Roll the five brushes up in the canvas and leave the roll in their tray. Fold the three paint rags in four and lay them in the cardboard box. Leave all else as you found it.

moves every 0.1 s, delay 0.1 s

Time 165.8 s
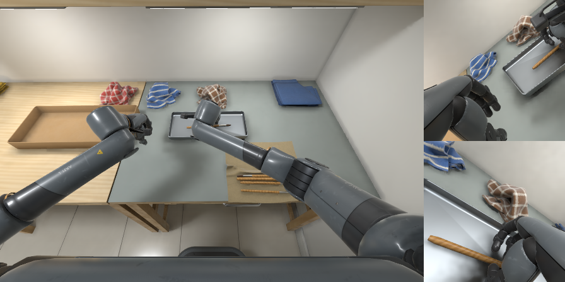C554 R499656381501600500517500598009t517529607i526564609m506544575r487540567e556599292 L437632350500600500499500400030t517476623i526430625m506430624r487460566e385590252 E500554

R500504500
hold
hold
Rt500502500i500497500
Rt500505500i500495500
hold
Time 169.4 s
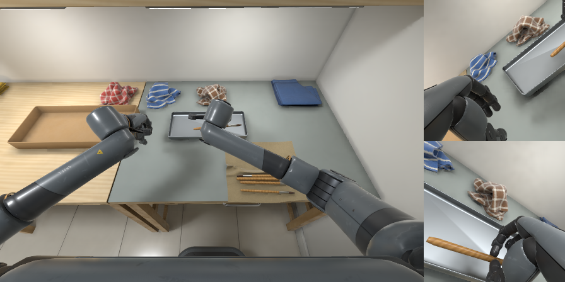C554 R509645368501600500520499598000t518535607i525554609m506545565r487542558e570603286 L437632350500600500499500400030t517476623i526430625m506430624r487460566e385590252 E500554

R525500472500502500500
R526499472500502499500e527504478
R527499472499502499500e526502478
R527500472499502500500e526501476
R526500471499503500500
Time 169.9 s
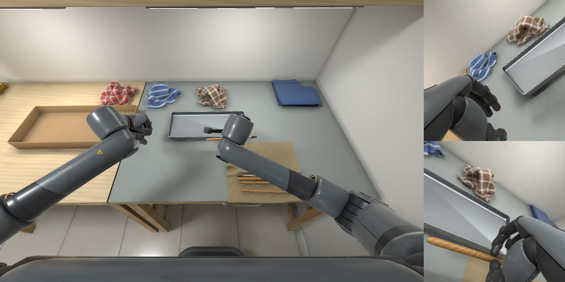C554 R523644353501600500524500597000t518535607i525554609m506545565r487542558e584606274 L437632350500600500499500400030t517476623i526430625m506430624r487460566e385590252 E500554

R525500471
R525501471500502500500
R525501472500502500500
R525501472500502499500
R524501472499502499500e522491473
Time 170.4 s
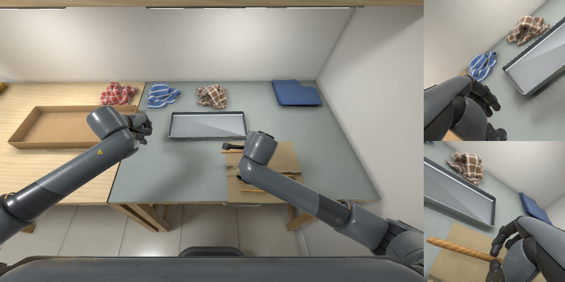C554 R537645338500600500528500596000t518535607i525554609m506545565r487542558e597606258 L437632350500600500499500400030t517476623i526430625m506430624r487460566e385590252 E500554

R525500472499502500500e523488472
R524501473500502500500e521487471
R519505479
R514509486
R512512489
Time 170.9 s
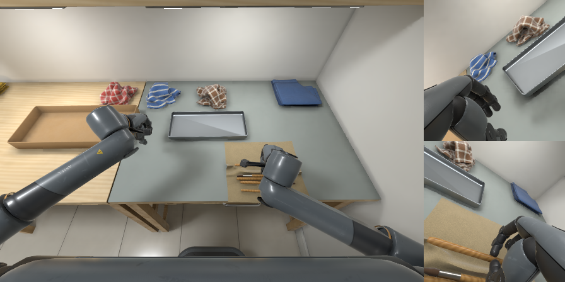C554 R548646325501600500531499595000t518535607i525554609m506545565r487542558e608600244 L437632350500600500499500400030t517476623i526430625m506430624r487460566e385590252 E500554

R511513491
R507511495
R502510498
R500509500
R500508500
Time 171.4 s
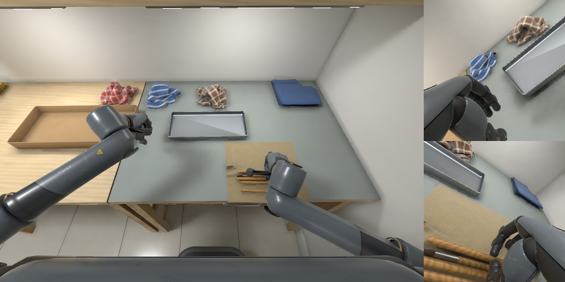C554 R552652322501600500531500595000t518535607i525554609m506545565r487542558e610597238 L437632350500600500499500400030t517476623i526430625m506430624r487460566e385590252 E500554

R500505500
hold
R500500500
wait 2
R500501500
Rt500503499 L502500499
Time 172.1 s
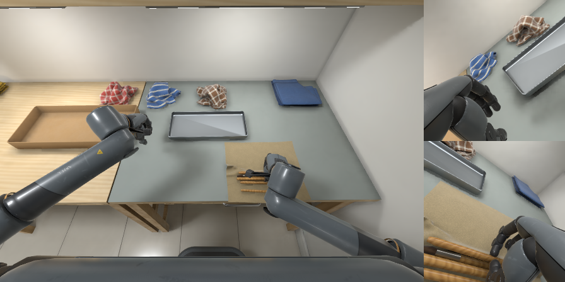C554 R552654322501600500531500595000t518535607i525554609m506545565r487542558e610598237 L437632350500600500499500400030t517476623i526430625m506430624r487460566e385590252 E500554

Rt500501500i500499499 L511501493
Rt500499500i500501500 L522502487
Rt500498500i500502500 L527503485
Rt501500500i500500499 L527503485
Rt500498500i500503500m500500502r500500501 L527502485
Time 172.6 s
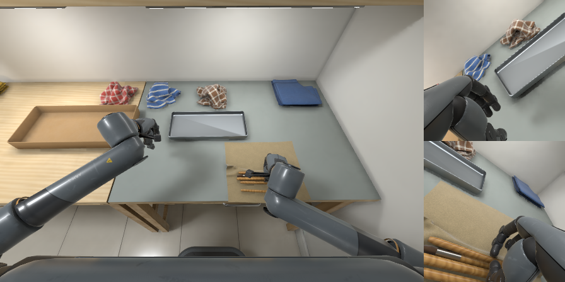C554 R552654322501600500531500595000t517533607i525556609m506545565r487542558e610598237 L446633344500600500499500400030t517476623i526430625m506430624r487460566e388594252 E500554

Rt500494500i501507500m500499504r500499504 L527502484
Rt500495500i501507500m500500506r500498506 L530503481e509509502
Rt500498500m500500506r500499506 L533504477
R501495500m500500505r500499504 L537504476
R501489499r500500503 L539504477
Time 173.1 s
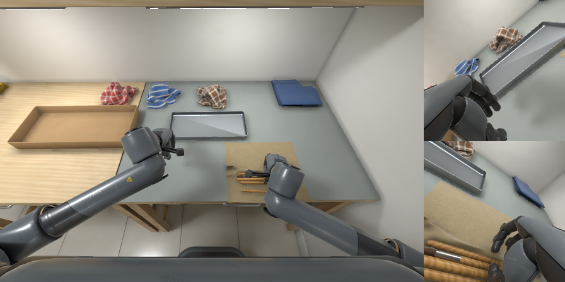C554 R552654322501600500531500595008t517529607i525563609m506544572r487540564e610598237 L462635334500600500499500400030t517476623i526430625m506430624r487460566e393600253 E500554

R501485499m500500502 L541503477
R502485499t500498500i500503500 L540503477t500502500i500499500m500499500
R511488496500497500500e513484495 L538503480
R520492492500493500500t500497500e522471487 L536504484t500502500i500498500m500498500
R525494489500491500500t500497500i500503500 L535504487
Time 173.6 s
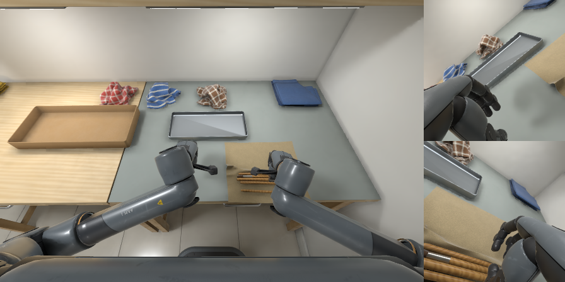C554 R556647320501600500528499596010t517528607i526565609m506544574r487540566e613594236 L484636323500600501499501400032t517477623i526429625m506429624r487460566e406609255 E500554

R526495489499491500500t500497500 L534503488t500502500i500498500m500498500e524509511
R526494490500491500500t500496500i500504500 L532503487
R526494490500491500500 L531503487t500502500i500498500m500498500
R526494489500491500500t500496500i500504500 L532503486i500499500
R526494488500492500500 L532503486t500502500i500498500m500498500
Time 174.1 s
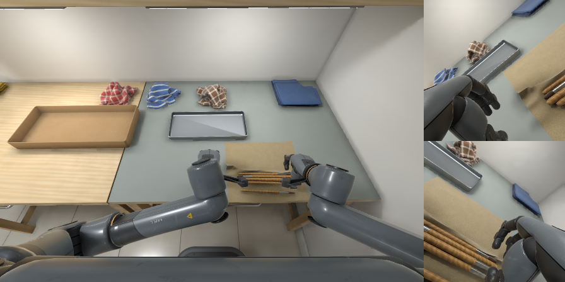C554 R570644315501600500511500599017t517523607i526570609m506544575r487540566e624573227 L501638316500600500499500400037t516479623i526426625m506426624r487460566e419614260 E500554

R526495488500492500500t500496500i500504500 L532503487i500499500
R523496489500492500500e504455493 L529503488
R513497493500495500500 L518502492e514502504
R504499498500498500500 L506501497
hold
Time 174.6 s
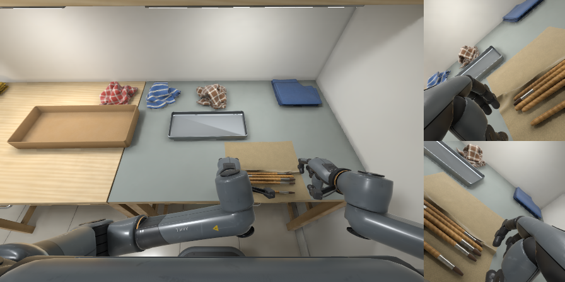C554 R580642310501600500498500600024t517519607i526574609m506544575r487540566e627550222 L514639310500600500499500400040t516481623i526425625m506425625r487460566e431618262 E500554

hold
hold
Re499506495
Re497516489
Re495524481
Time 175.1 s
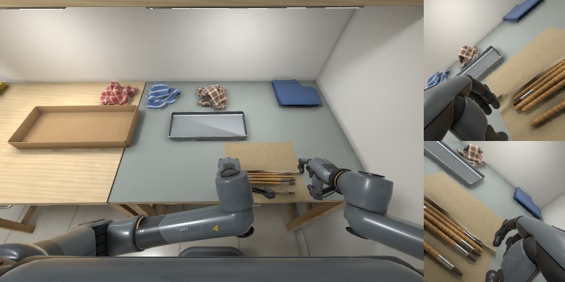C554 R580642310501600500498500600024t517519607i526574609m506544575r487540566e627551221 L515640310500600500499500400040t516481623i526425625m506425625r487460566e431617262 E500554

Re492529479
Re490530480
Re488530482
Re486531482
Re489521488
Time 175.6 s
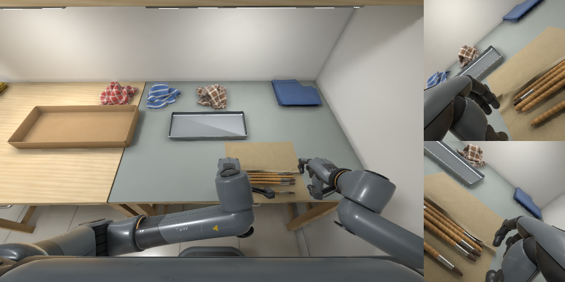C554 R580642310501600500498500600024t517519607i526574609m506544575r487540566e622566211 L514640310500600500499500400040t516481623i526425625m506425625r487460566e431617262 E500554

hold
hold
hold
hold
hold
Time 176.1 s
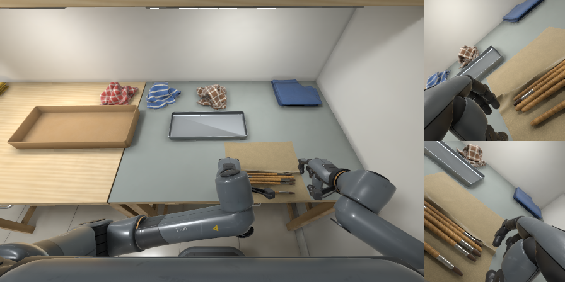C554 R580642310501600500498500600024t517519607i526574609m506544575r487540566e620571208 L515640310500600500499500400040t516481623i526425625m506425625r487460566e431617262 E500554

Rt500498503i500503504m500500503
Rt500491511i501512513m500503520
Rt499480515i502523515m500524541
Rt500473511i502525509m500547543
Ri501514502m500557527
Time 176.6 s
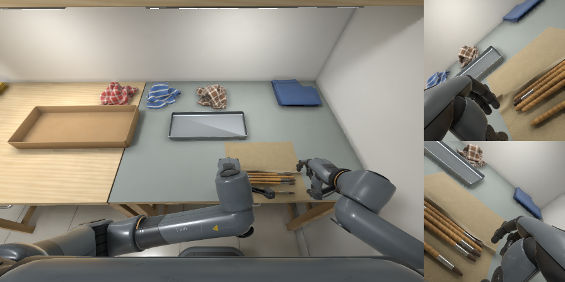C554 R580642310501600500498500600054t516504621i528594624m506556608r487540566e620571208 L515640310500600500499500400040t516481623i526425625m506425625r487460566e431617262 E500554

Ri501505499m500535508
Rt500495499i500503499m500520500
hold
Rt500505501i500498501m500498500 Li500501500m500501500
R501501499t500509503i499494502m500495501 L500502498
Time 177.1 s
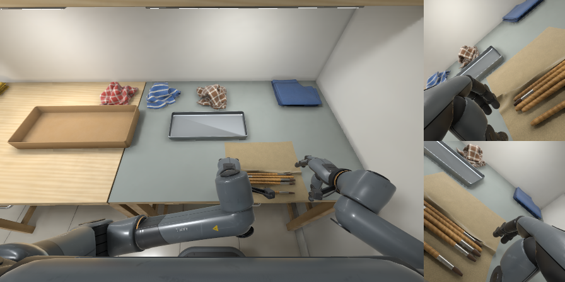C554 R580642310501600500498500600096t517488622i529606623m506606624r487540566e620571208 L515640310500600500499500400040t516481623i526425625m506425625r487460566e431617262 E500554

R502503497t500506501i500495501m500499500 L501505496t500499500m500502500
R503505496t500506500i499495500m500497500 L501506495t501497500i500502500
R503506495t500505500i500495500m500492500 L501506494t500499500i500501500
R503506495t500510500i499491500m500488500 L500506494t500498500i500502500m500501500
R503506496t500511500i499489500m500489500 L500506494t501493499i500504499m500504499r500500498
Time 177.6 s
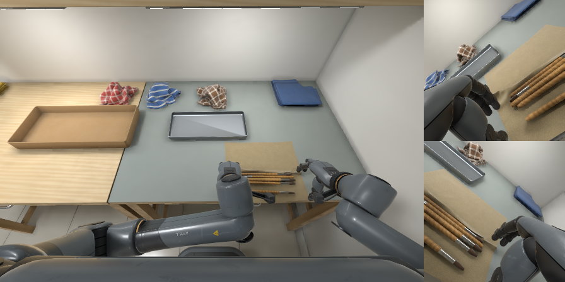C554 R581644309501600500498500600081t517499624i528596625m506597625r487540566e619571206 L515642308500600500499500400036t517479623i526427625m506427624r487460566e431618261 E500554

R503506496t500511500i499490500m500488500 L500506495t500501500i500501500m500501500r500500501
R503506496t500511500i499490500m500488500 L501506495t500496500i500503500m500503500r500500499
R503506496t500511500i499489500m500488500 L501506495t500502501i500499501m500500501r500500501
R503506496t500509500i499489500m500488500 L500506495t500498500i500501500m500501500
R503504497t500508500i500495500m500494500 Lt500502500i500499500m500499500
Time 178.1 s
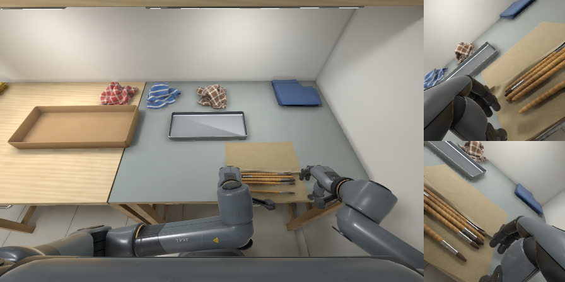C554 R583647306501600500498500600045t517516624i526578625m506578625r487540566e618571204 L515646305500600500499500400031t517476623i526430625m506430625r487460566e431618259 E500554

R501502499t500502500i499494500m500495500 L500501499t500501500
R500503500t500503500 L500504500
R500507501t500505499i500494499m500495499r500500499 L500508500
R500509501t500502500i500499500m500499500r500500501 L500510500
R499510500i500501500m500501500r500500501 L501510500
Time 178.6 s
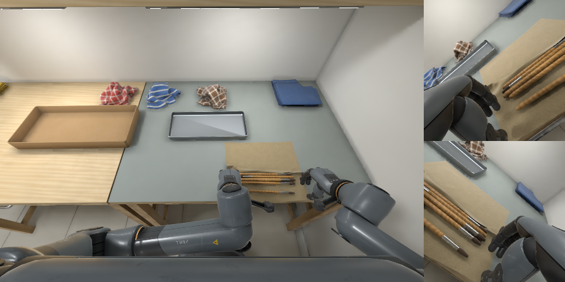C554 R584650306501600500498500600029t517524624i526569625m506569624r487540566e617572203 L515648304500600500499500400032t517477623i526429625m506429625r487460567e430618258 E500554

R500509500 L500509500
R500507500 L500507499
R500504500 L500504499
hold
hold
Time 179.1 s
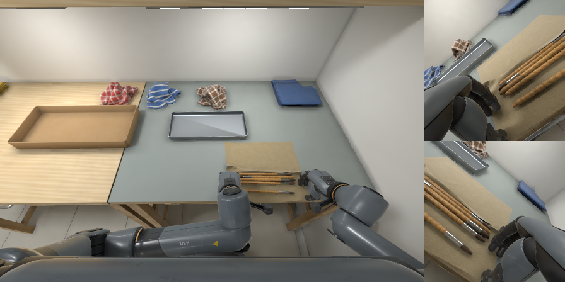C554 R584654306501600500498500600032t517523624i526571625m506571625r487540567e616575204 L516652304500600501499501400032t517477623i526429625m506429624r487460567e430618257 E500554

Rt500499500e498503498
Re489514491
Re480524485
Re475527484
Re473527486
Re471527488 Lt500501501
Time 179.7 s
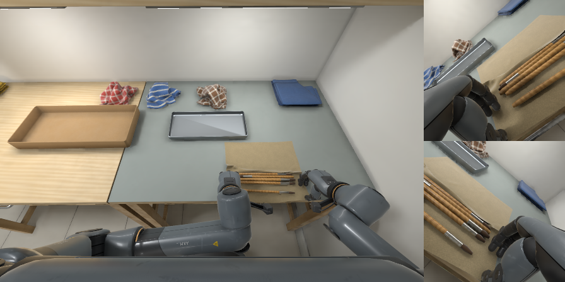C554 R583653306501600500498500600032t517523624i526571625m506571625r487540567e609583199 L515651304500600501499501400032t517477623i526429625m506429624r487460567e430618257 E500554

Re468527489 Lm500501500
Re466526491
Re464525494
Re470520497
Rt500498500 Lm500499500
